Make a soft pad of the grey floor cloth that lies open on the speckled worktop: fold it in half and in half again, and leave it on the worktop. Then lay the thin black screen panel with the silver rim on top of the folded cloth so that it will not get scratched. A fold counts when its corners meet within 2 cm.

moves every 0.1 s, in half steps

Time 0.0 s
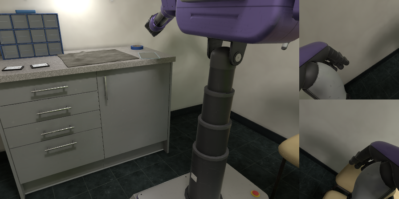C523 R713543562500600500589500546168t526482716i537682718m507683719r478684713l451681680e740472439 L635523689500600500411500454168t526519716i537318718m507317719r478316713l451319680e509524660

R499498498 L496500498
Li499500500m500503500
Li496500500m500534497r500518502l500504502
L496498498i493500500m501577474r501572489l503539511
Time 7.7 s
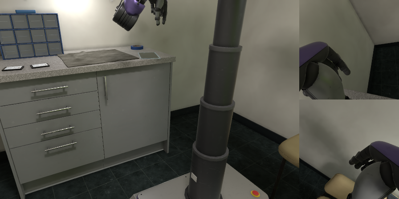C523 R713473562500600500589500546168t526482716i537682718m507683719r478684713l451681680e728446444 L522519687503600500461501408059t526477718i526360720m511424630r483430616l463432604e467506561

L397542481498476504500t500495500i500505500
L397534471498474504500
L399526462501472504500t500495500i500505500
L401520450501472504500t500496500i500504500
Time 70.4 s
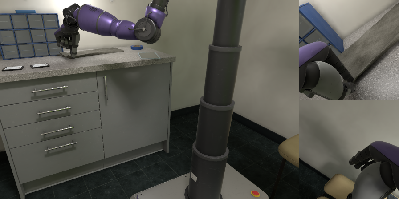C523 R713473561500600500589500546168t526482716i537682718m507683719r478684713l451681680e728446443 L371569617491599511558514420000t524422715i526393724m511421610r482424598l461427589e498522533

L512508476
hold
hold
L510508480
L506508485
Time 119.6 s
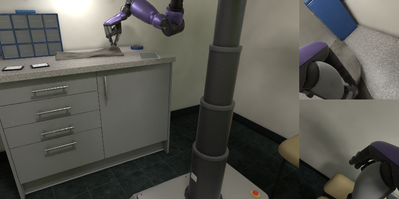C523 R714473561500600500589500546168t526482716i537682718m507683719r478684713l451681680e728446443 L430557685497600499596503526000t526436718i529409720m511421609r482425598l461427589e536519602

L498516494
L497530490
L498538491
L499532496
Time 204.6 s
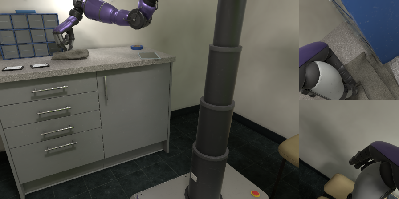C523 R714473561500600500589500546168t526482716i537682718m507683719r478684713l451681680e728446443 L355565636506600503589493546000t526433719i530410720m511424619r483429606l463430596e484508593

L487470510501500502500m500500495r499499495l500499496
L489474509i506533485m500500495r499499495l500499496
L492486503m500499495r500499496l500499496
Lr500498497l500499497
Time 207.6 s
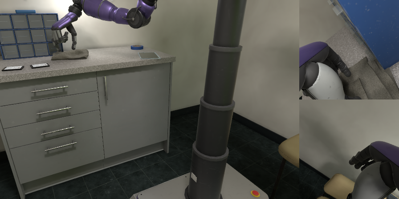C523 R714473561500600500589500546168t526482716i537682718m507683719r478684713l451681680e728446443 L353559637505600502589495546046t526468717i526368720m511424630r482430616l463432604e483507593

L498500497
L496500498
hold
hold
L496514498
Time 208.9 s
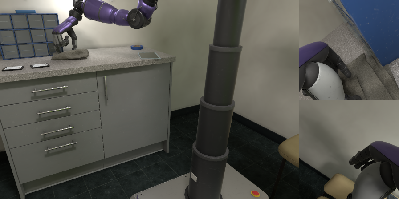C523 R714473561500600500589500546168t526482716i537682718m507683719r478684713l451681680e728446443 L354566637505600503588494547039t526463718i527372719m511424629r483430615l463431603e484508593

L501500502t501487498i501512498m500500495r500499495l501499496
L501500502t500499500i499500500m500500501r499500500l501501501
L502500503t500492499i500507499m500500499r500500499l501500499
L502500503t500502501i499498501m500500504r500500503l500501503
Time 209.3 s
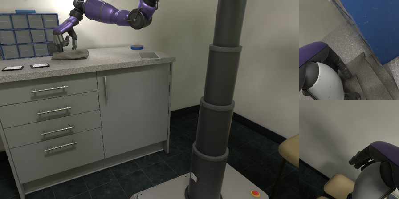C523 R714473561500600500589500546168t526482716i537682718m507683719r478684713l451681680e728446443 L355566637505600503588494547030t526457717i527377719m511424628r482430614l463432603e485509593

L501500502t500497501i500502501
L503500500i499501501
L503502500t500497500i500505500
L504502502t500497500i500506500
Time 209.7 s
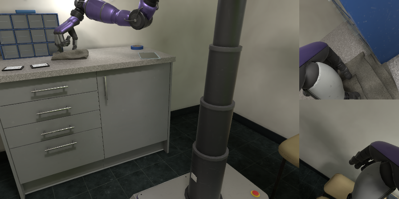C523 R714473561500600500589500546168t526482716i537682718m507683719r478684713l451681680e728446443 L356566638505600503588494547026t526454718i526379720m511424630r483430615l462432604e486509593

L502502503t500496500i500506500
L502500503i500506500
L503502500t500496500i500506499
L503502500t500496500i500506500
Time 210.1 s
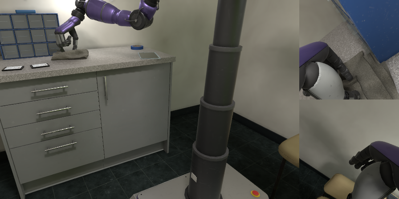C523 R714473561500600500589500546168t526482716i537682718m507683719r478684713l451681680e728446443 L357566638505600503588494547018t527449718i527386720m511424630r483430615l462432604e487509594

L503502500i500505500
L502500503t500496500i500505500
L502500503t499496500i500506500
L501500502t499496500
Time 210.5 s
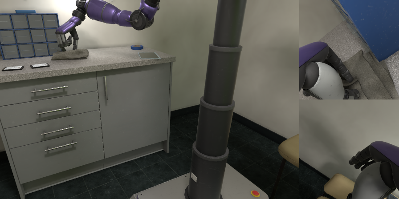C523 R714473561500600500589500546168t526482716i537682718m507683719r478684713l451681680e728446443 L358566639505600503588494547011t527445718i527392720m511424630r483430615l462432604e488510594

L503500500t499496500i500506500
L503502500t500496500
L501502502t500496500i501507500
L501500502t500496500i501506500
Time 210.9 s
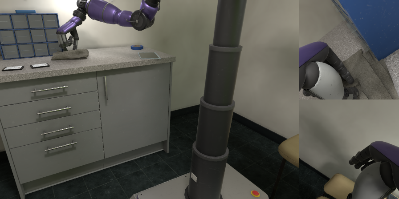C523 R714473561500600500589500546168t526482716i537682718m507683719r478684713l451681680e728446443 L359566640505600503588494547002t526439718i528399720m511424630r483430615l462432604e489510594

L502500503t500496500i501507500
L504500502t500496500i501507499
L503502500t500495500i501507499
Lt500495500i501507499
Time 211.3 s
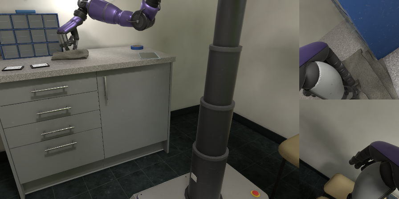C523 R714473561500600500589500546168t526482716i537682718m507683719r478684713l451681680e728446443 L360565640505600503588494547000t526436718i529405720m511424630r483430615l462432604e490510594

Lt500494500
Lt500493500i501506499
Lt500495499i500502499
Lt501484495i502516495m500500497r500500498l501500498
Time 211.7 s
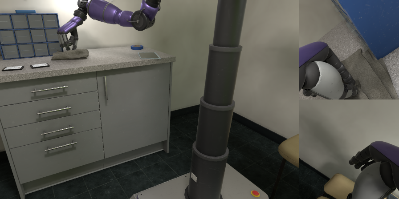C523 R714473561500600500589500546168t526482716i537682718m507683719r478684713l451681680e728446443 L360566640505600503588494547000t526434719i529408720m511424630r483430615l462432604e490510594

Lt503471489i505528489m500501494r500500495l501499495
Lt504462485i506534485r500500495
Lm500500494r500500495l501499496
Li505534484m500500494r500499495l501499496
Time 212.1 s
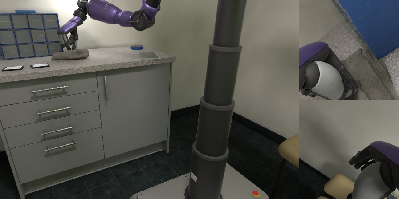C523 R714473561500600500589500546168t526482716i537682718m507683719r478684713l451681680e728446443 L360566640505600503588494547000t526430718i531413719m511425624r483430610l463431599e490510594

Lm500500495r500500496
L497498500t504470488i504525489m500500498r500500498
L497492500t503494495i501502497m500500505r500500503l501501503
L499480498t502517500i498476500m500499510r500500507l501502507
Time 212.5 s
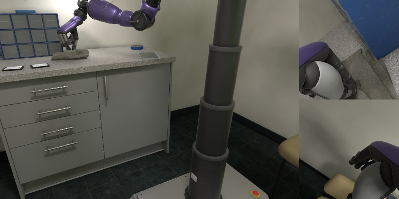C523 R714473561500600500589500546168t526482716i537682718m507683719r478684713l451681680e728446443 L360565640505600503588494547000t525430717i529411719m511425620r483430607l463430597e489510594

L499466498t501527502i497470501m500500505r499500507l500501507
L501460494t501524502i497474501m500500504l500501503
L507460489i498487500m500500503r500500502l500500502
L515466483497502500500
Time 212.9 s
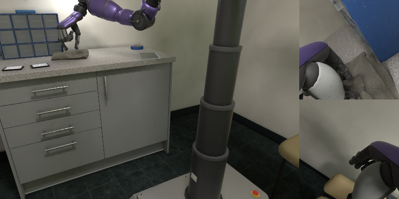C523 R714473561500600500589500546168t526482716i537682718m507683719r478684713l451681680e728446443 L362557639505600503588494547026t526455718i527382719m511425629r483430615l463432603e490510595

L521472478
L524478476497500500500
L523478477
L515484483499500498500
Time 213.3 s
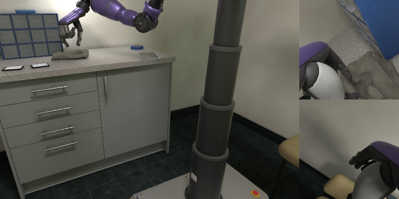C523 R714473561500600500589500546168t526482716i537682718m507683719r478684713l451681680e728446443 L367550634502600502589497546028t526456718i526380719m511424630r483430615l463432604e495514592

hold
hold
hold
L496500498t500501500
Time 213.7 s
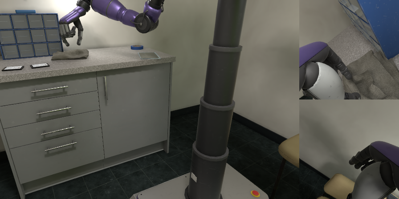C523 R714473561500600500589500546168t526482716i537682718m507683719r478684713l451681680e728446443 L368550634503600502589497546028t526456718i526380719m511424630r483430615l463432604e495514592

L486498485500506500500t500505500i500495500
L475496471500510500500
L465496461502512499500
L460494458502514499500
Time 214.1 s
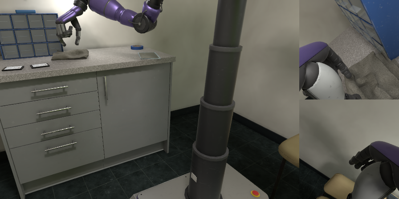C523 R714473561500600500589500546168t526482716i537682718m507683719r478684713l451681680e728446443 L363549629504600501592496540035t526461718i527375719m511424630r483430615l463432604e492514588

L465496464500512500500
L472496471501508502500
L485500484500504503500
L494500492
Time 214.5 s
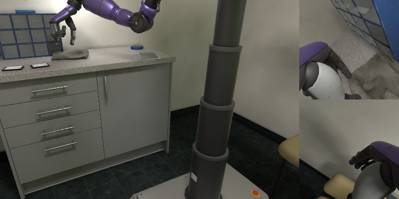C523 R714473561500600500589500546168t526482716i537682718m507683719r478684713l451681680e728446443 L358548623505600501594495533035t526461718i526375719m511424630r483430615l463432604e487514583

hold
hold
L497516512500494503500t500495500i500504500
L496530528500490503500
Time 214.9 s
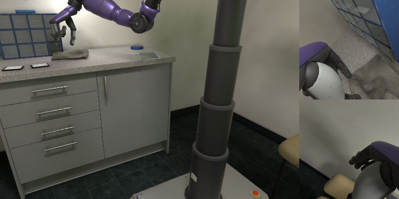C523 R714473560500600500589500546168t526482716i537682718m507683719r478684713l451681680e728446443 L358549624503600501594496535034t526460718i527376719m511424630r483430615l463432604e488514584

L497540538498488504500i500504500
L496540541498488504500t500497500m499500499
L497540538499488506500t500492499i500507499m500500496r500499497l500499497
L495536529499490506500t500498500i500502500m500499500r499500500l501500500
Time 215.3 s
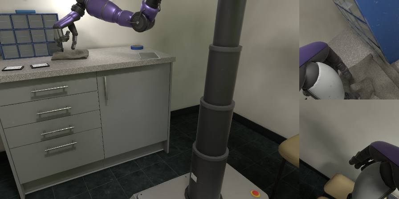C523 R714473561500600500589500546168t526482716i537682718m507683719r478684713l451681680e728446443 L357558632501600500590499544025t526454718i527380719m511424628r483430615l463431604e490512590

L498534517t500502500i499500500l500500501
L497530510501498502500r500500502
L497526502
L497524500l501500500
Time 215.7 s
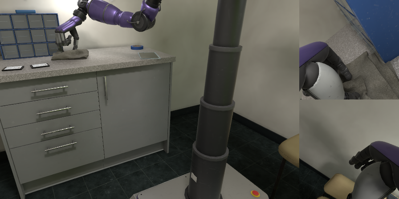C523 R714473561500600500589500546168t526482716i537682718m507683719r478684713l451681680e728446443 L357564635500600500588500547027t526455718i526380719m511424629r483430615l462431604e490512592

L497514500
Lt500498500i500503500
L500500500t501495499i501504499m500500499r500500499l500500499
L503502500t500497500i500503500m499500501r499500500l501500500
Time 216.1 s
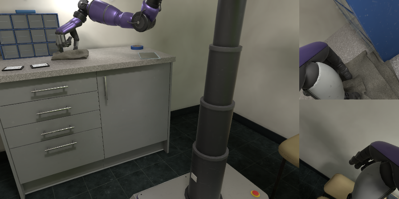C523 R714473561500600500589500546168t526482716i537682718m507683719r478684713l451681680e728446443 L357567635500600500589500546025t526454717i527382719m511424629r483429615l463431604e491512591

L503502500t500496499i500504499m499500500
L503502500t501485497i501516497m500500496r500499496l501500497
L503502500t503472492i504528492m500501494r500500495l501500495
L504500502t503470491i504529491m500500494r500500495
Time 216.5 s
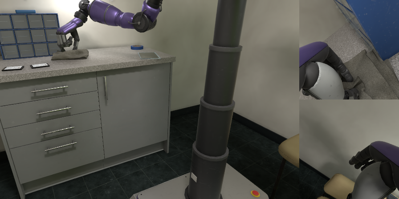C523 R714473561500600500589500546168t526482716i537682718m507683719r478684713l451681680e728446443 L359567636499600500589500546001t527438714i529398716m511424625r483429612l463431601e492513591

Lt502478493i503520493m500500494r500500495l501499496
L501502502m500500494r500499495l501499496
L503502500t501483495i502517495m500500495r500499495l501499496
L504502502t502482494i503519493m500500495r500499495l500499496
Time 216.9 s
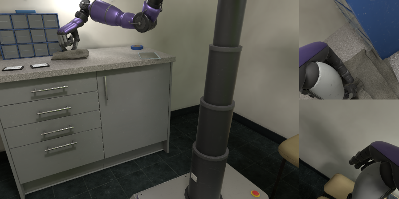C523 R714473561500600500589500546168t526482716i537682718m507683719r478684713l451681680e728446443 L360567636499600500589500547000t528431713i529403715m511424618r483429606l463430596e493513592

L502500503t501480494i503521493m500500495r500499495l500499496
L502500503t502479493i504522492m500500495r499499495l500499496
L501502502t502478493m500499496r499499496l500499496
L503502500t502477492i504524491m500498497r499498497l500498497
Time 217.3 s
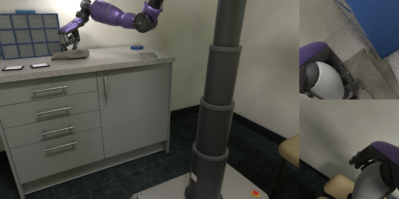C523 R714473561500600500589500546168t526482716i537682718m507683719r478684713l451681680e728446443 L361567637499600500588500547000t528431714i529403716m511423612r483428600l462428591e494513592

L504502502m500498497
L504500502t502476491i504525490r500497499
L504502502r500497499
L501502502t502475491i504525490
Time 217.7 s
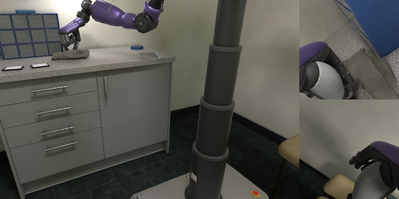C523 R714473561500600500589500546168t526482716i537682718m507683719r478684713l451681680e728446443 L362567638499600500589500546000t528431714i529403717m511421609r483425598l462427589e495514592

L500502500
hold
Li505527489
Lt503474490
hold
Lt502474490
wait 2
L494492502
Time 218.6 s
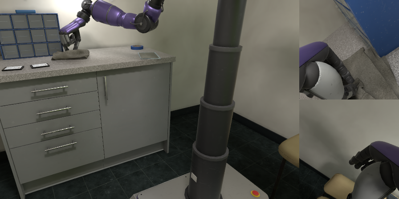C523 R714473561500600500589500546168t526482716i537682718m507683719r478684713l451681680e728446443 L362567638500600500589500546000t528430715i529403717m511421609r483425598l462427589e495514592

L491484507
L489480509
L488480507
L488480507
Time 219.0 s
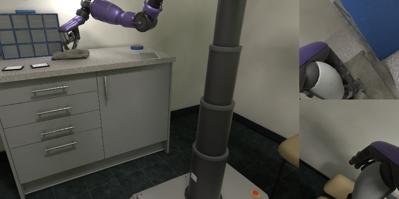C523 R714473561500600500589500546168t526482716i537682718m507683719r478684713l451681680e728446443 L361563639500600500589500547000t528430715i529403717m511421609r483425598l462427589e493512594

L489482506e502500503
L492490503e507502499
Le515506503
hold
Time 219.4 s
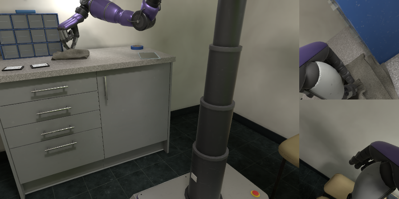C523 R714473561500600500589500546168t526482716i537682718m507683719r478684713l451681680e728446443 L359560641500600500589500547000t528430715i529403717m511421609r483425598l462427589e490511594

hold
hold
hold
L488498504500504500500
